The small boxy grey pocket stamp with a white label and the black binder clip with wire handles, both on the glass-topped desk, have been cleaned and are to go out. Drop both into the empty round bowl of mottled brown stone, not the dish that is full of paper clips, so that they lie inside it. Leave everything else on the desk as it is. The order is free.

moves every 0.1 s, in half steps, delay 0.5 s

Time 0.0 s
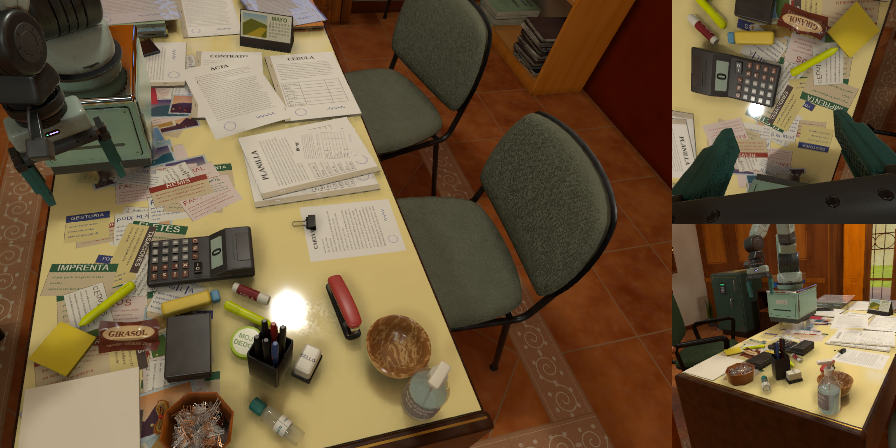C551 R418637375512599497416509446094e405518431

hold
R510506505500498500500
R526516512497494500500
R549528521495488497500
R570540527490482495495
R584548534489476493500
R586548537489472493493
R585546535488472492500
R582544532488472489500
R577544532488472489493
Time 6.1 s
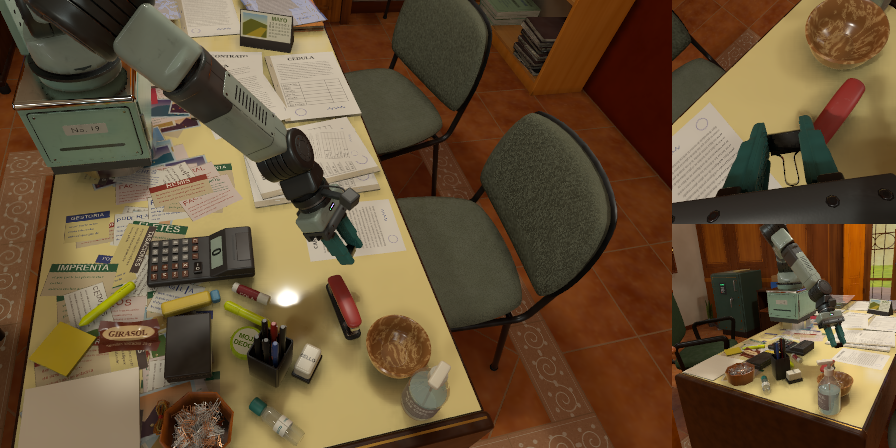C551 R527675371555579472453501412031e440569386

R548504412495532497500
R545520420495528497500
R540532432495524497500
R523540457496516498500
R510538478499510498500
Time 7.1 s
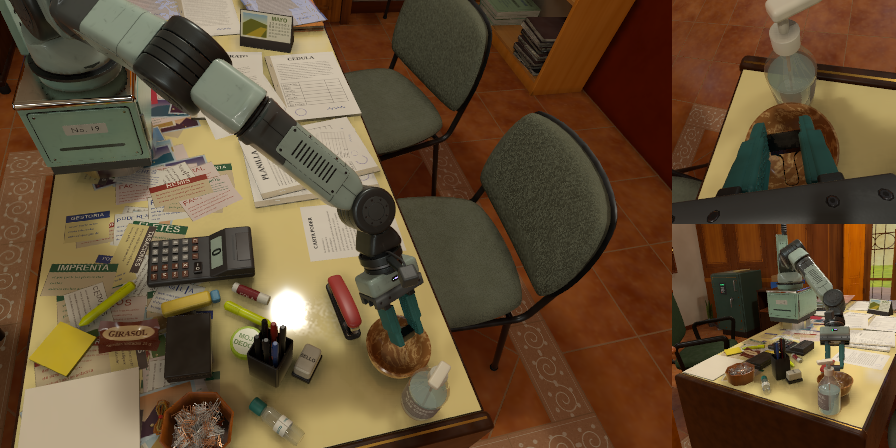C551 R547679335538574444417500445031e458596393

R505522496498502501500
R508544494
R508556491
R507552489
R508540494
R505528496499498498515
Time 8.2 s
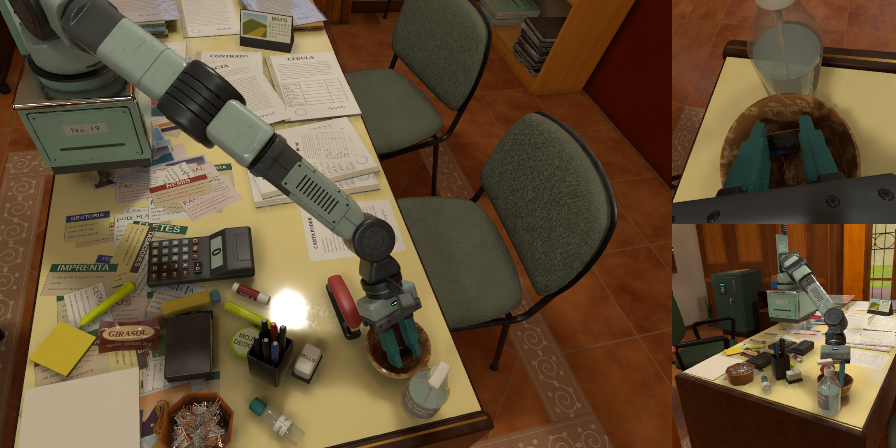C551 R549693332537573443416500446033e461613395

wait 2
R495484510
R487466522
R477446532500506500500
R469440537501512502500
R461446525503522503500
R458462507505532503506
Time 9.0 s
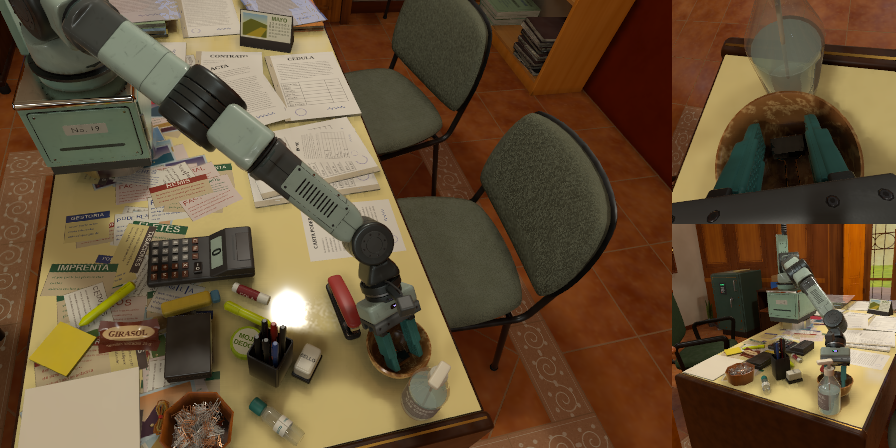C551 R549694332537573443416500446041e461611395

R458474497508538504500
R458482494508538504511
R457490492507538502500
R457496492507538502505
R458502497507536502500
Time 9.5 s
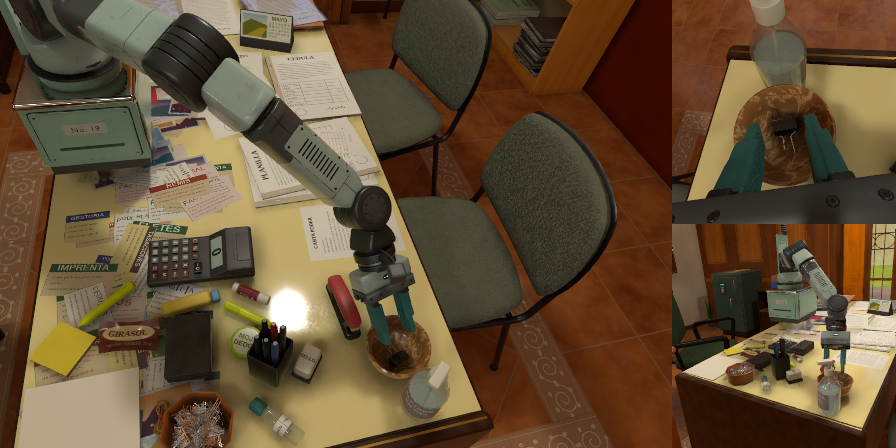C551 R543681339532573440412500453041e460592395

R457506499507536502503
R459510504506536500500
R458512507506538500500
R459516511506538500500
R458518512507538499500
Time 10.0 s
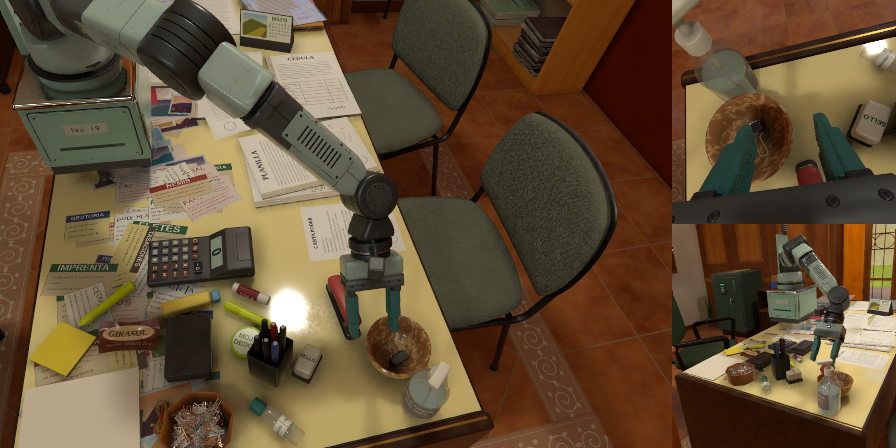C551 R530677337508578438401500488058e459589395

R459520514506534498500
R461518512504530499500
R467516510503524500500
R473510505503518500500
R483506501
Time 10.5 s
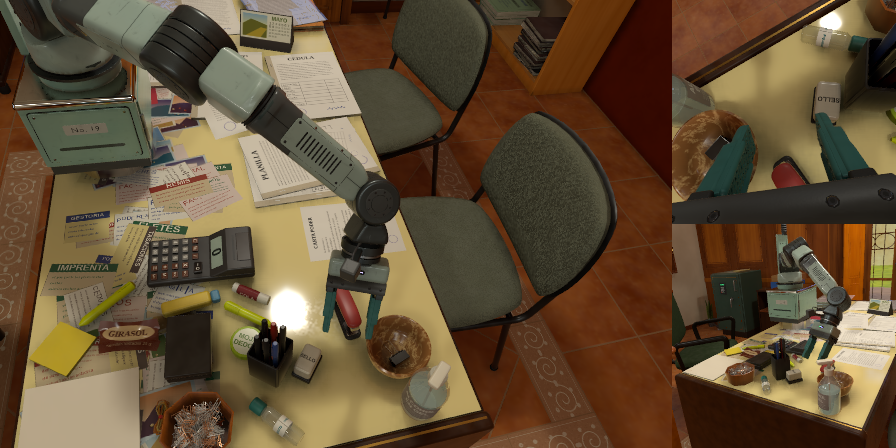C551 R521680338490581443402500518061e460591395

hold
hold
hold
R497520490
R490538479
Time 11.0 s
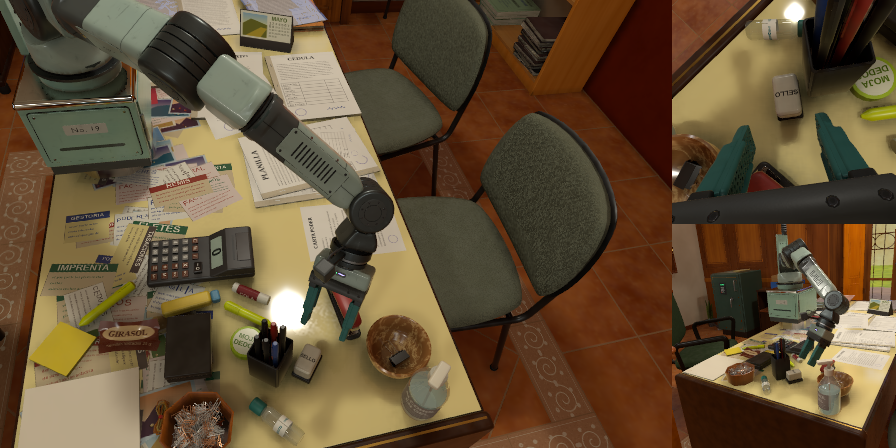C551 R512684341477583450409500541061e459593394

R486548475502500499500
R489546475
R493536480
R495522488500498500460
R498510494500498500460
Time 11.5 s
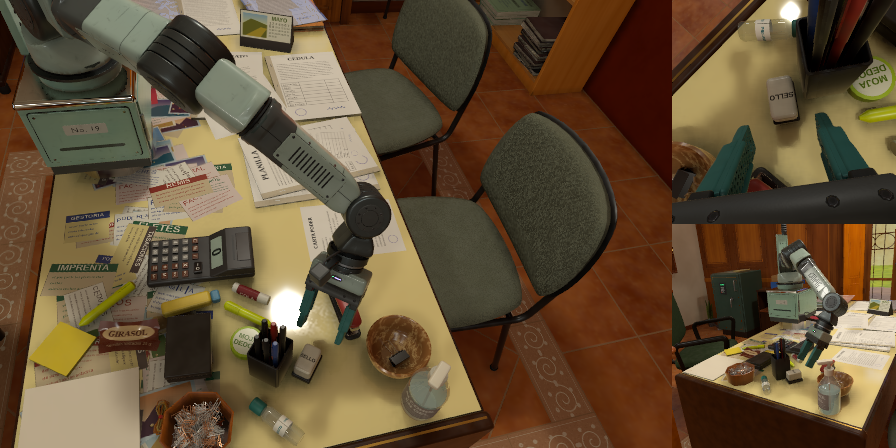C551 R510688339477584450409500542061e459596393

R499504498500500500460
R500502500500500500460
R501500502500500500468
hold
hold
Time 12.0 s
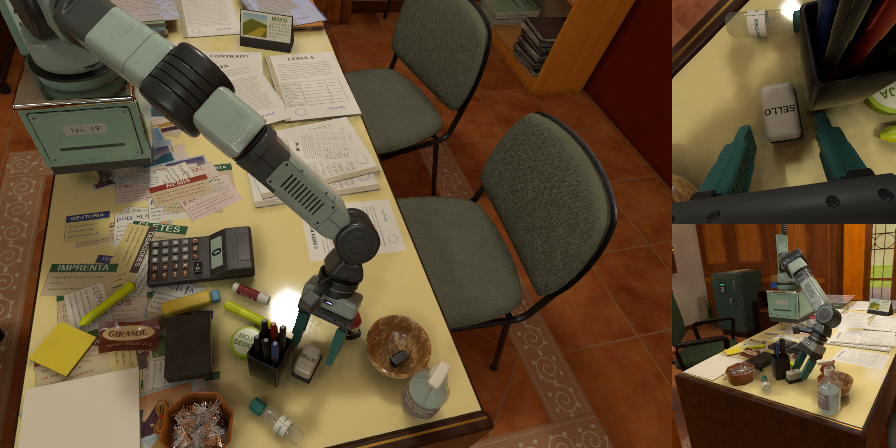C551 R508696335477584451409500542044e458603391

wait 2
R502482506
R508462512500498500500
R523442515498486501500
R537436519497474503500
R551442517496468501500
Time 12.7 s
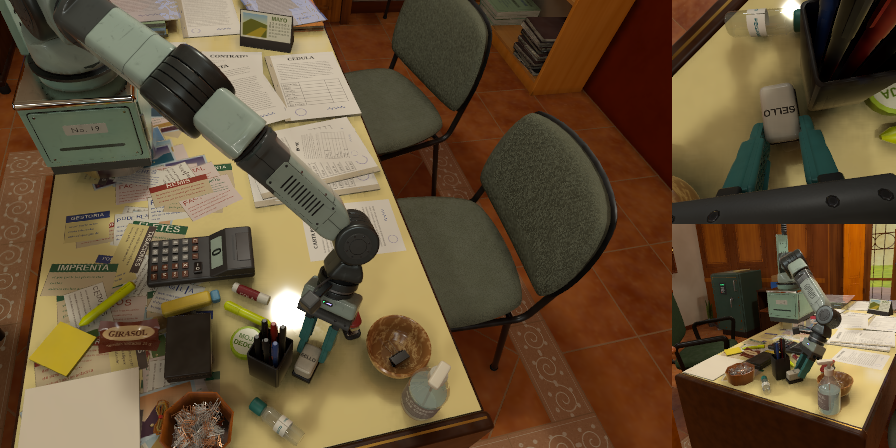C551 R508696335477584451409500542031e458603391

R560454512496466501500
R562464508496464501500
R566470507497462500500
R569478507497462500500
R572488507496464498500
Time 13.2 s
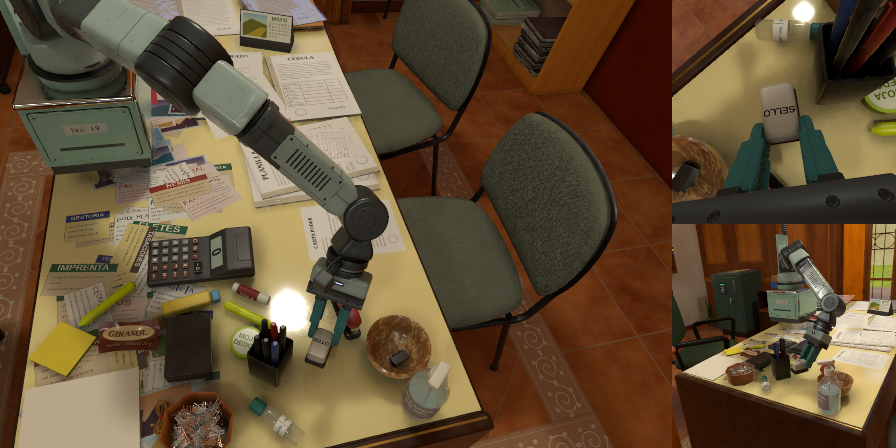C551 R515683339485583446404500527031e458592393

R570498506494466500500
R568506506496472498500
R555516506497478500500
R537516503497486500500
R520512502499492498500
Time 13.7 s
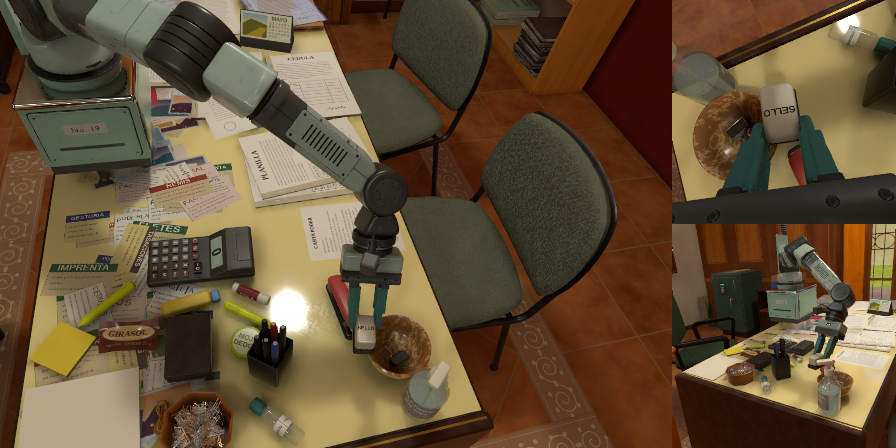C551 R533676341503581442400500495031e461592397

R507504499
hold
R500500500
hold
R500502500
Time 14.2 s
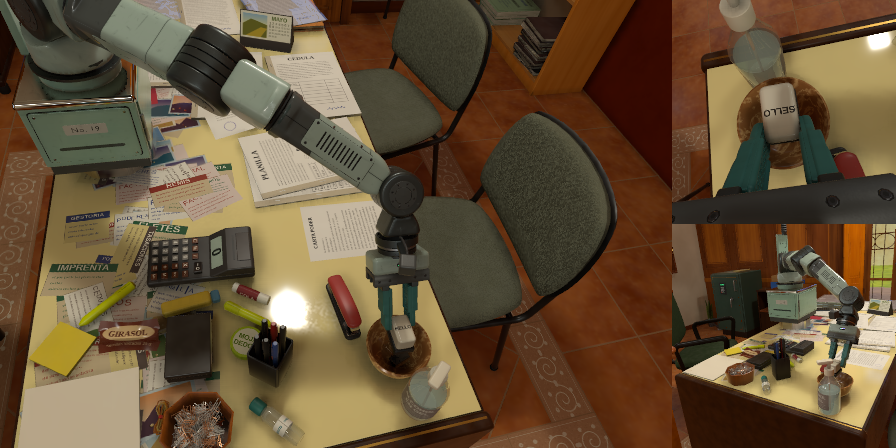C551 R544679342513580441402499478031e465600401

R500516500
R500532500
R500540500500498500500
R500538500
R500530500
R500520500500500500515
R502508499500500500512
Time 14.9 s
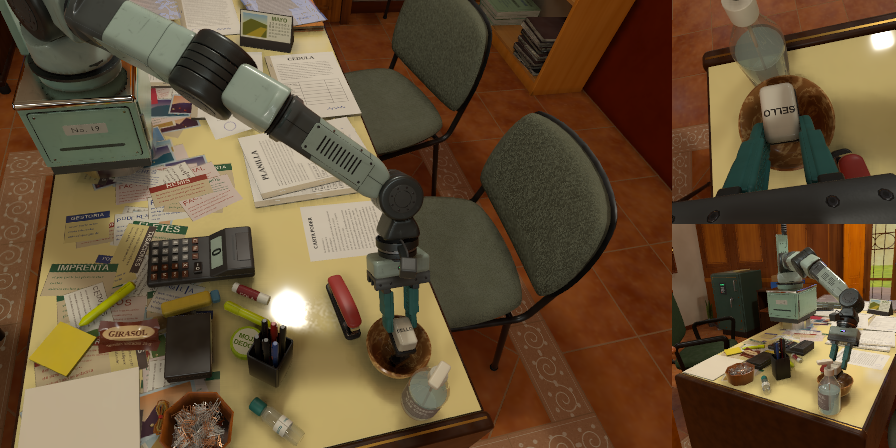C551 R545681342513580442403500477031e466602401

hold
R500500500
hold
hold
hold
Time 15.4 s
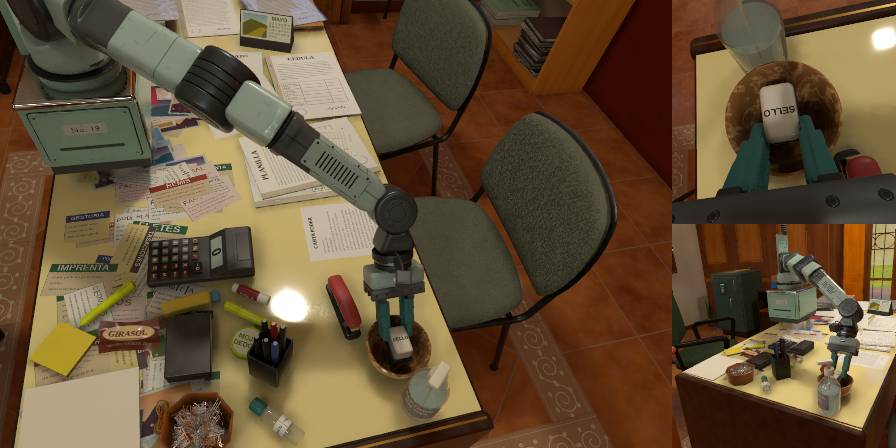C551 R545689342514580442403500477031e466610402

hold
hold
R500484500
R500464500500500500503
R500438503
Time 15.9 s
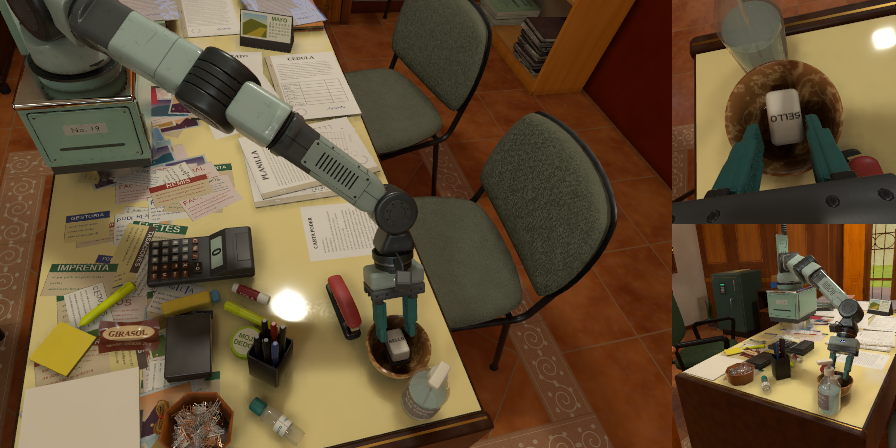C551 R545689342514580442403500477043e466610402

R498424513500500500540
R495420531500500500539
R487430550500500500534
R485446560
R484460561
R486478549
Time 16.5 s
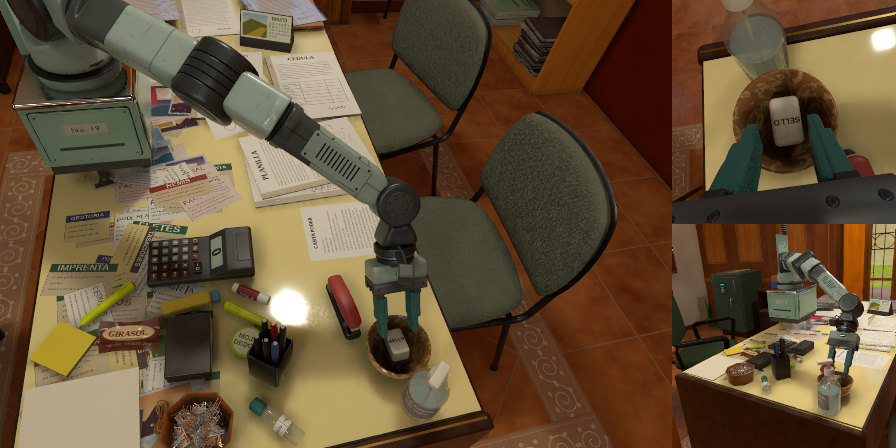C551 R545680342514580441403500477053e465599400

R490486535
R496494520
hold
hold
hold
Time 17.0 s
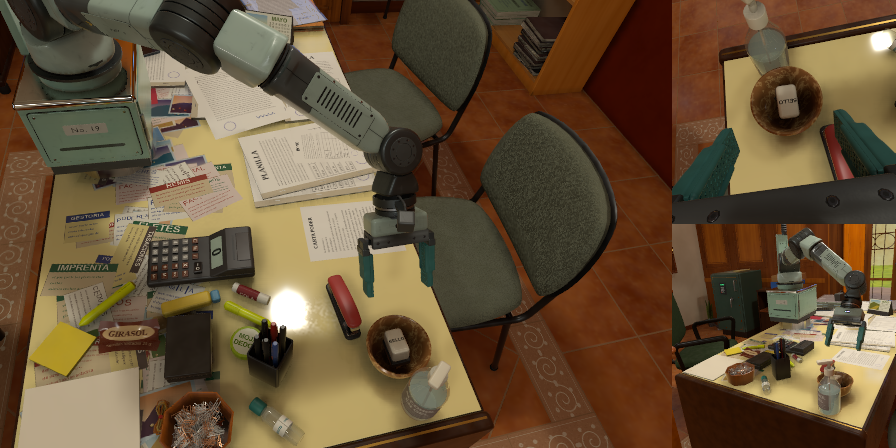C551 R542665355515580441403500476094e462579403

hold
hold
hold
hold
hold
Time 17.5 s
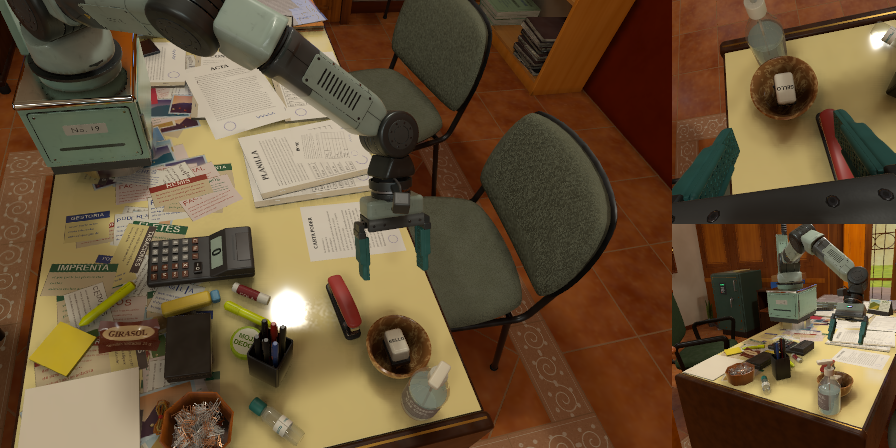C551 R541664359514580441403500476094e462577403

hold
hold
hold
hold
hold
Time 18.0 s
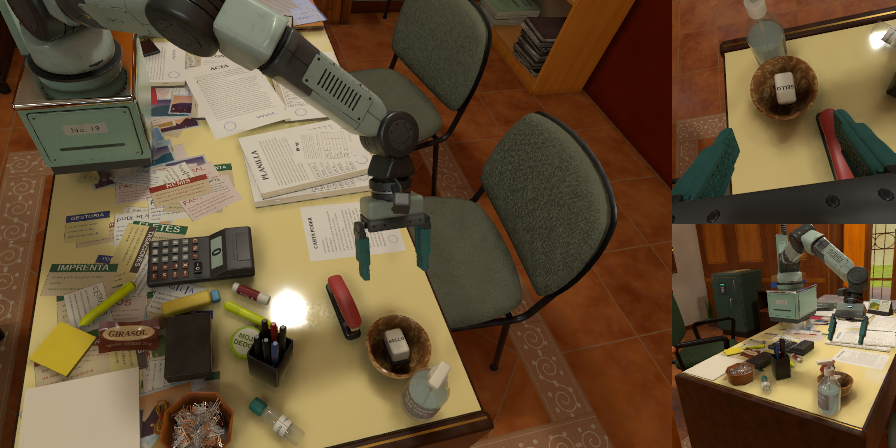C551 R541664359514580441403500476094e462577403

done
